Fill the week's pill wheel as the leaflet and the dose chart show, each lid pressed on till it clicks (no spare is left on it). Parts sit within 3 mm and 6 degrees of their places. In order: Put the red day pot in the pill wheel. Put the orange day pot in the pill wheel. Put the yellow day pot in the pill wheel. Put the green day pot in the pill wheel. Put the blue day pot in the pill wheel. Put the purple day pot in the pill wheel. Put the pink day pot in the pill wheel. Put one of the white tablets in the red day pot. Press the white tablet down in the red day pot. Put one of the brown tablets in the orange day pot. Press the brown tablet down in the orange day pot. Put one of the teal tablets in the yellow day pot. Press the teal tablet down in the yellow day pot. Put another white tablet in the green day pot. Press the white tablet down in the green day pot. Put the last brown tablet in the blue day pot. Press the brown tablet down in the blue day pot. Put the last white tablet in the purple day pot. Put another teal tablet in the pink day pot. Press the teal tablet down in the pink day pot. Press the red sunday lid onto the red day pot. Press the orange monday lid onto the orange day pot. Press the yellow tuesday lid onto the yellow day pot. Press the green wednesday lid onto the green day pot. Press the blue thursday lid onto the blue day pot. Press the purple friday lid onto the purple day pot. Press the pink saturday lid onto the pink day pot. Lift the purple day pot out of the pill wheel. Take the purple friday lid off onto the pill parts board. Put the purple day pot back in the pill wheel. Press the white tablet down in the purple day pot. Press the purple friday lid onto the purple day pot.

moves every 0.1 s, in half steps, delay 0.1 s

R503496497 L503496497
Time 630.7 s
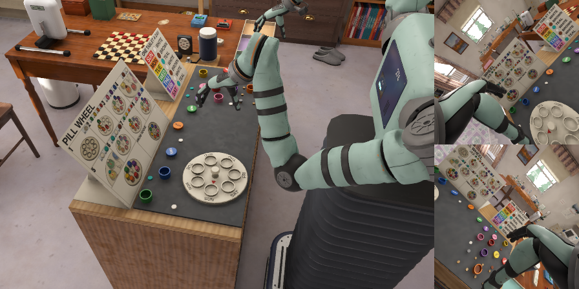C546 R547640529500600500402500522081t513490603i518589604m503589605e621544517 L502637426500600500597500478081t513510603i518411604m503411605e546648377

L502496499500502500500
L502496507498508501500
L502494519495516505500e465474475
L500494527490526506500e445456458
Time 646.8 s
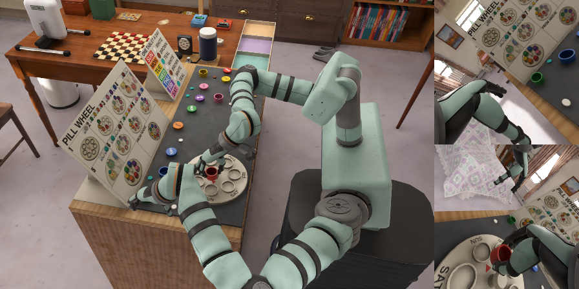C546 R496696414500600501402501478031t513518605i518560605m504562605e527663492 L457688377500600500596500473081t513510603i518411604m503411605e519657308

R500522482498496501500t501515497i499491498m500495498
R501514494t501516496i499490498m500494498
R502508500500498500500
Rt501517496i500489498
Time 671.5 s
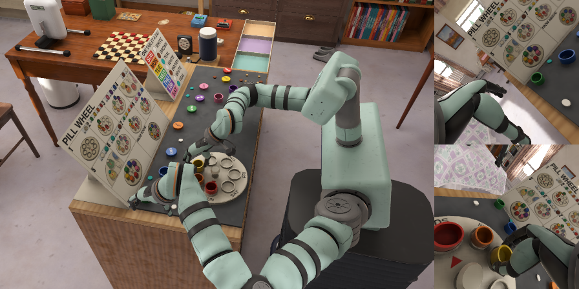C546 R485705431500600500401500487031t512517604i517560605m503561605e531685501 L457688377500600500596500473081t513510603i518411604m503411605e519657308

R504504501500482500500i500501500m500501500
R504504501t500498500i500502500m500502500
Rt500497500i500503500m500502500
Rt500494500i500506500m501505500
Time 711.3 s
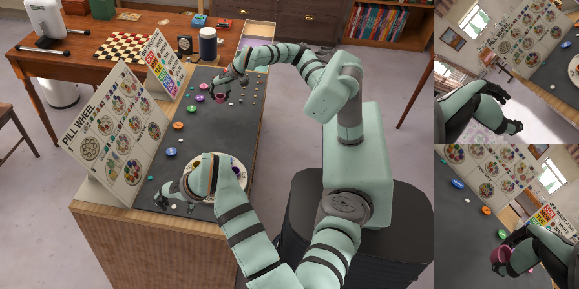C546 R503692503500600501402500519032t512516604i517559605m503561606e583669545 L477664363500600500596500471045t513489605i518431606m503432605e536646297

R507496395498486500500t501512498e424514475
R507498395500486500500t501511498e421506468
R509494395500486500500e421498462
R510496393498486500500t500509499i499494499e420498456
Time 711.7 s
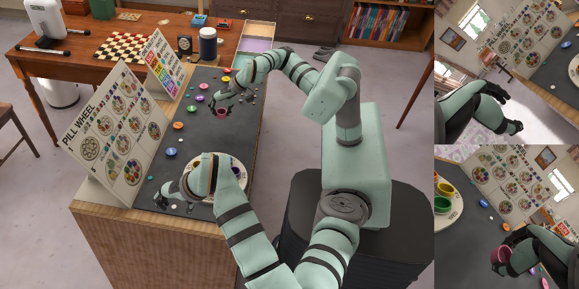C546 R505692480500600501400500509031t513516605i518559606m504561606e567670540 L476664363500600500596500471045t513489605i518431606m503432605e536646297

R509496395498488500500i499495499e422494450
R509496395498488500500t500508499m500497499e424492442
R509498395498486500500t501507499i500496499e426490434
R509496395498486501500t501506499e431490429
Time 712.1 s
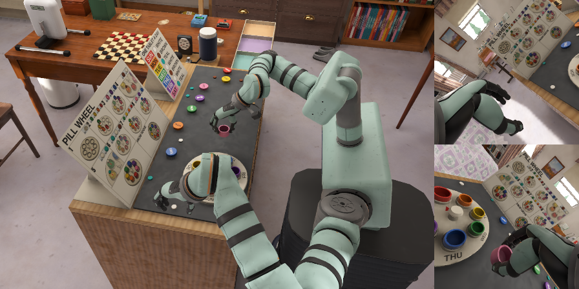C546 R507692454501600500400501498032t512516605i517559606m504561606e546666524 L477664363500600500596500471045t513489605i518431606m503432605e536646297

R511496398500486502500i500497499m500498499e436490425
R511498398500486500500e441492420
R510506400498488500500t501509498i500495499m500497499e448500417
R509512403498488501500t501512498i500493499m500496499e456510419
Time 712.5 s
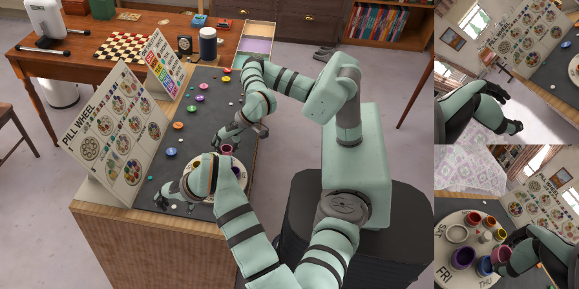C546 R508692434500600501401501489032t513516605i518559605m504561605e535664511 L477664363500600500596500471045t513489605i518431606m503432605e536647297

R510522416498490501500t501516497i500490498m500494499e466522430
R508532432498492500500t501517496m500494498
R506532450498492500500t501516497
R506526467t501513497i499492498
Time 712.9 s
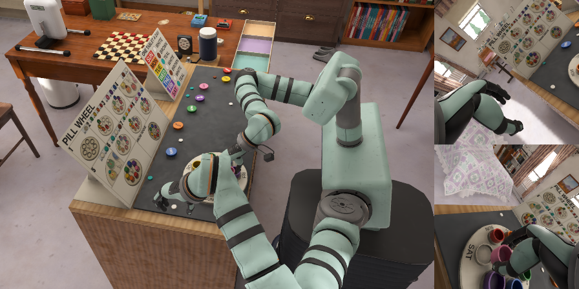C546 R510698416500600501402501482030t513517604i518559606m503561605e528665494 L477664363500600500596500471045t513489605i518431606m503432605e536646297

R504518484498498501500t501511498i499493498m500495499
R503510495t500510498m500496499
Ri499494499
hold
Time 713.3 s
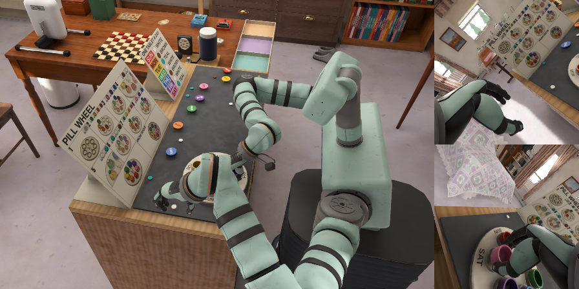C546 R510702412500600500402500481031t513517604i518559605m503561605e526669490 L477664363500600500596500471045t513489605i518431606m503432605e536646297

Rt501512498i500493499
hold
Rt501511498
Rt501510498
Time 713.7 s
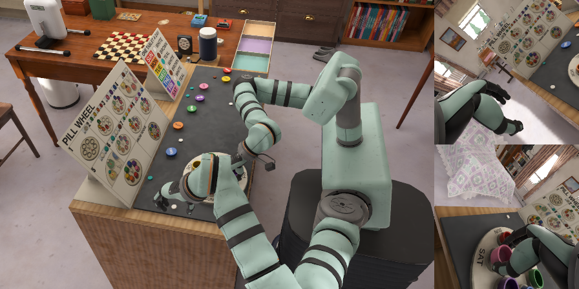C546 R510702412500600500402500481031t512517604i518559606m503561605e526669490 L477664363500600500596500471045t513489605i518431606m503432605e536646297

R501496502i499494499
R503496505t501509499
Ri499495499
hold
R502498500t500508499m500497499
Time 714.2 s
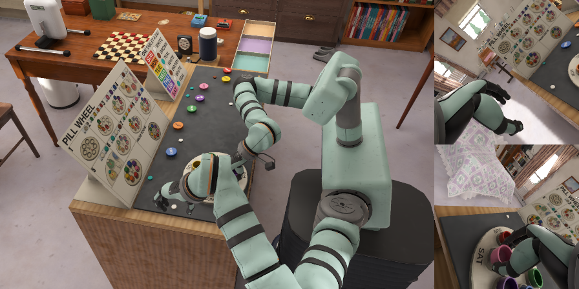C546 R510702413500600500402500481031t513516605i518559606m503561605e526669491 L477664363500600500596500471045t513489605i518431606m503432605e536646297

Ri500496499
R502502500500504500500t500506499
R500508500500512500500i500497499m501498499
R500510500500522500500i500496499
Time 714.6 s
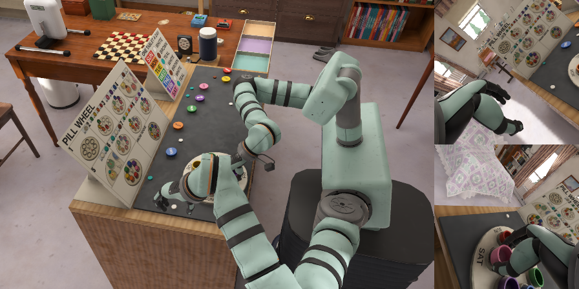C546 R510703413500600500401500483032t512516605i518559606m503561605e526669490 L477664363500600500596500471045t513489605i518431606m503432605e536646297

R500506500500532500500t500509498i500495499m501497499
R500502500500538500500t501513497i500493498m500496499e495466470
R500500500500538502500t501515497i499491498m500495499
R502502500500536502500t501507499i499495499m500497499
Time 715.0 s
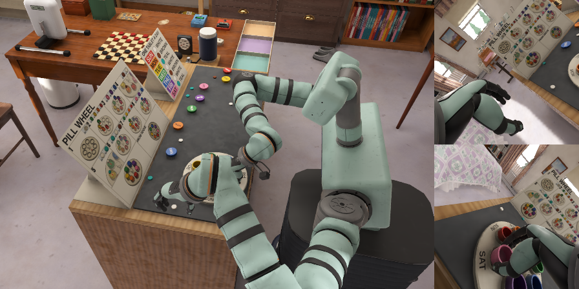C546 R509705413500600500400500508031t512517604i518559605m504561605e525663485 L477664363500600500596500471045t513489605i518431606m503432605e536647297

R501502502500532500500t500499500i500500501m501500500
R501500502500524500500t500498500i500501500m500501500
R502500500t500498500i500502500m500502500
R504500501t500498500i500502499m500502500
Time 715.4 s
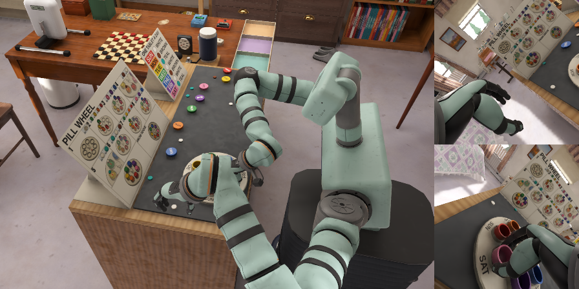C546 R509706412500600500404500529034t512515604i518560606m504562605e526654479 L477664363500600500596500471045t513489605i518431606m503432605e536647297

Rt500497500i500503500m500503500
Rt500495500i500507500m500505500
Rt501497500
hold
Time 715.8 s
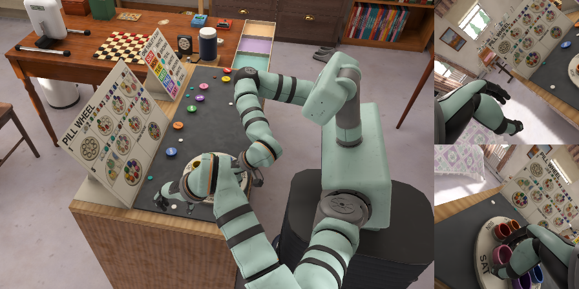C546 R509707413500600500404500529042t512511604i518565606m504566605e526654479 L477664363500600500596500471045t513489605i518431606m503432605e536647297

hold
R500478500
R498458500
R491448496e504484501
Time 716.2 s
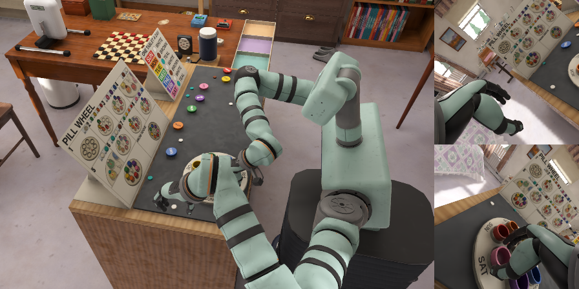C546 R509704412500600500404500529045t513511604i518568605m504568605e526653479 L476664363500600500596500471045t513489605i518431606m503432605e536647297

R481448493
R473456491
R470470488
R468484488
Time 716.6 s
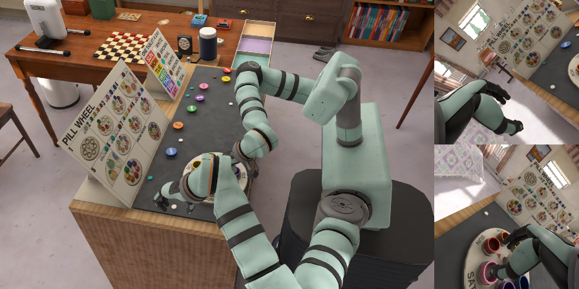C546 R504694410500600500404500528045t513511604i518568605m504568605e527649478 L477664363500600500596500471045t513489605i518431606m503432605e536647297

R471496491
R481502493
R491502496
R496500499
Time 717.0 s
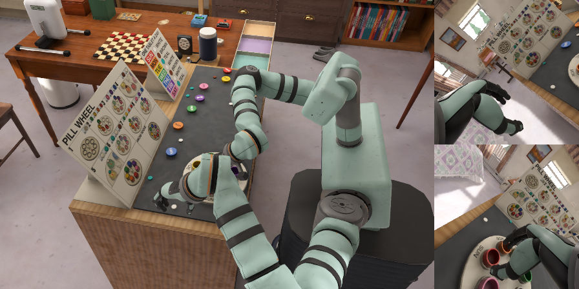C546 R498694408500600500404500528045t513511604i518568605m504568605e526651476 L476664363500600500596500471045t513489605i518431606m503432605e536647297

hold
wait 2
Rt500498500i499503500m500496499
Rt500491501i498510501m500485491
Rt500484500i496517499m500473476
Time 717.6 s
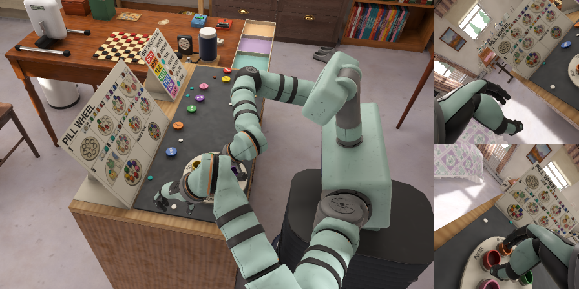C546 R497694408500600500404500528045t513510604i518568606m504567605e526652476 L477664363500600500596500471045t513489605i518431606m503432605e536647297

Rt500482499i496517498m501473464
Rt500486498i497512498m501485469
Rm500494481
Rt500497499m501499492
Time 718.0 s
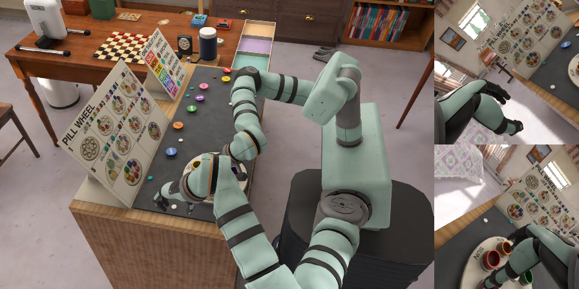C546 R497694408500600500404500528058t513492604i514588604m504538571e526652476 L477664363500600500596500471045t513489605i518431606m503432605e536647297

Rm500499496
Rt500502501i499497501
R502498500t500508501i500492499
R498500500t500511498i500488493
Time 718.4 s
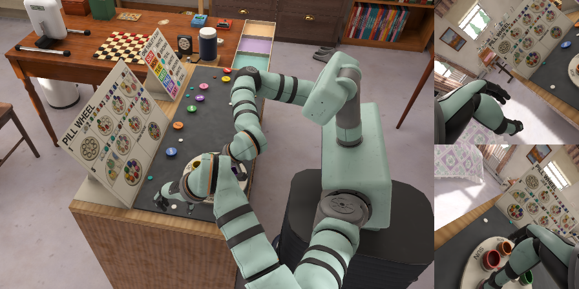C546 R497694408500600500404500528060t513489603i513587605m505537563e526652476 L477664363500600500596500471045t513489605i518431606m503432605e536647297

R492502498500496500500t500512494i500488489
R489504495500494500500i500490487
R485506494500492500500i500490492
R479510493500490502500t497498492i501490496e493544496
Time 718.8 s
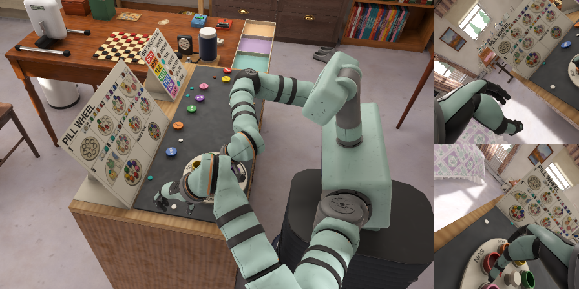C546 R495695407500600500403500526035t516507603i513571595m505536563e526654475 L477664363500600500596500471045t513489605i518431606m503432605e536647297

R475512492500490502500i501490499e493548494
R471512491500488502500t499499488i501495500
R472512489500488500500t500506492i501495500
R473512491500488500500t500511495
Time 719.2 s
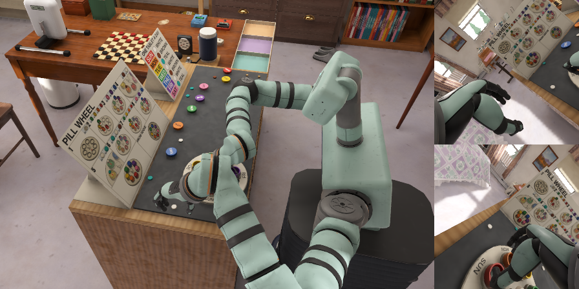C546 R489698405500600500402500518030t513506596i514560591m505536563e524662474 L477664363500600500596500471045t513489605i518431606m503432605e536646297

R474512489500488502500t501510497i500497500
R471512491500488502500t501507498
R471512491500488502500t501503499
R474512489501488502500t500502500
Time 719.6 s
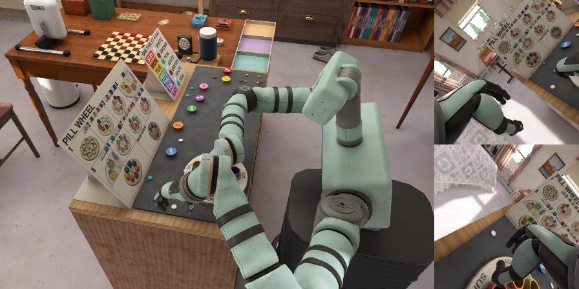C546 R483702402500600501400500509017t514517591i514557591m505536563e524669472 L477664363500600500596500471045t513489605i518431606m503432605e536646297

R473512491501488502500t500503500
R471512491500486502500t500501500i500499500
R471512491500486502500t500504499i501495499m500500499
R474512489500488502500t500502500i500500501m500501500
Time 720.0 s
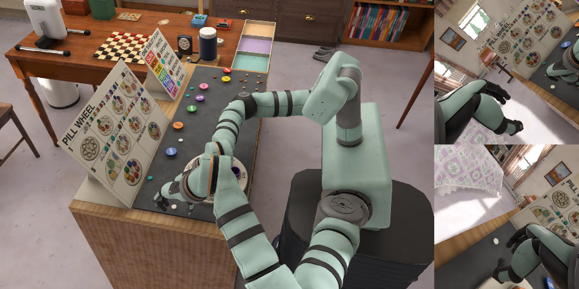C546 R476705400500600502400500499014t514520591i514557592m505536563e524673469 L477664363500600500596500471045t513489605i518431606m503432605e536646297

R476512490500490502500t500503499i500498499m500500499
R479512493500490502500t500501500i499502500m500500501
R483514496500492502500
R486514497500494502500t500499501
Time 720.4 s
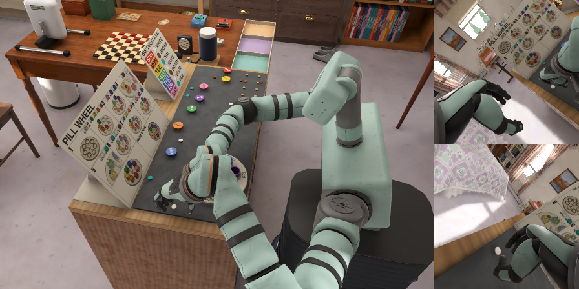C546 R470709397499600502400499491011t514523590i515555591m505536562e524676466 L477664363500600500596500471045t513489605i518431606m503432605e536646297

R494510499i500501500
R498506500
R502502500498498500500
hold
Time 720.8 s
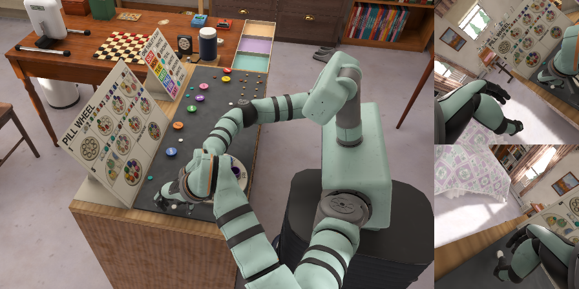C546 R467712397498600502401499488012t514522591i514557591m505536563e525678465 L477664363500600500596500471045t513489605i518431606m503432605e536646297

R502498500
R502498500
hold
hold
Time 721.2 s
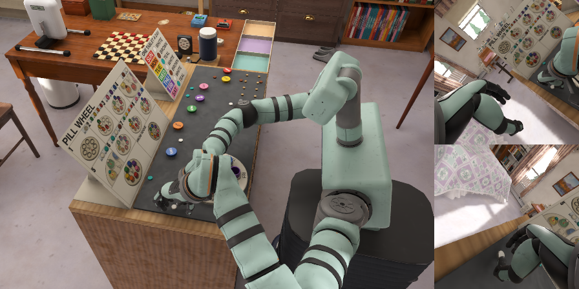C546 R467712397499600501401499487012t514522591i514557591m505536563e525678465 L477664363500600500596500471045t513489605i518431606m503432605e536646297

R503504503
R503510503
R503512503
R503508503
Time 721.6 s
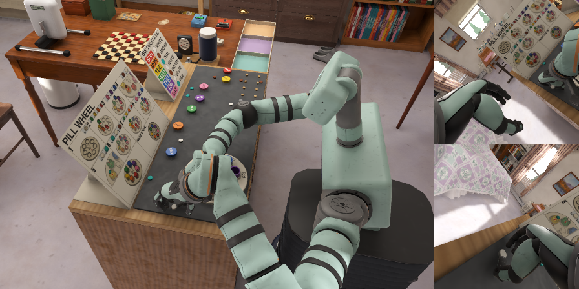C546 R467715397499600501401499487012t514522591i514557591m505536563e525680466 L477664363500600500596500471045t513489605i518431606m503432605e536646297

R503504503
hold
R502500500
hold
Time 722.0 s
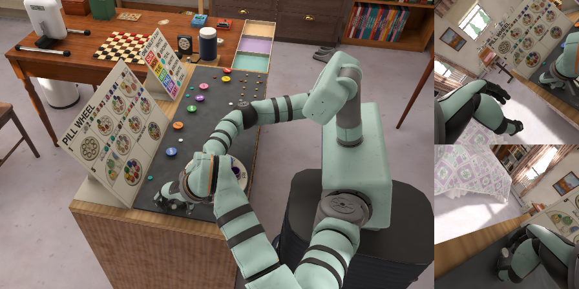C546 R467716397499600501401499487012t514522590i514557591m505536563e525680466 L477664363500600500596500471045t513489605i518431606m503432605e536646297

hold
R501500502
R503500505t501503500i500498500
Rt501505500i501496500
hold
R501500502i500496500
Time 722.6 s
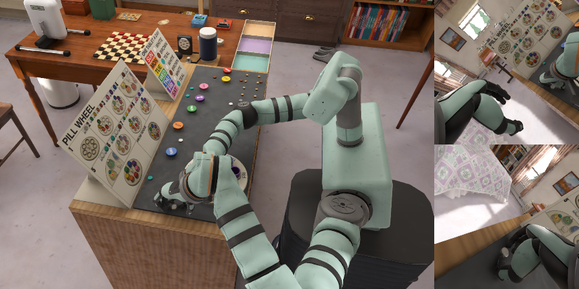C546 R467716397499600501401499487010t515524590i515555591m505536563e525680466 L477664363500600500596500471045t513489605i518431606m503432605e536646297

Ri500496501
Rt500500501i500498501
Rt500498500i500499500m500500499
Ri500500499m500500498
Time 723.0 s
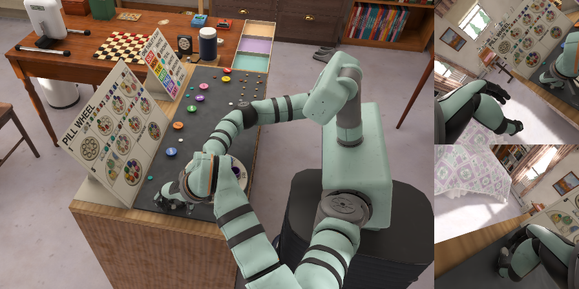C546 R467716397499600501401499487006t515526590i515552591m505536562e525680466 L477664363500600500596500471045t513489605i518431606m503432605e536646297

R504498501t500500499i500499500
R504494501t500501500m500500498
R504490501
R503486503m500500498
R509476504
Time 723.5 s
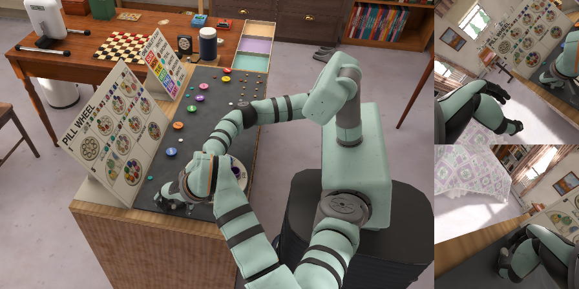C546 R467715397499600501401499487006t515525590i515552592m505536560e525680466 L477664363500600500596500471045t513489605i518431606m503432605e536646297

R517466508i500498499
R529460515501498496500
R544458521501496494500
R559460529501496494500t500502500
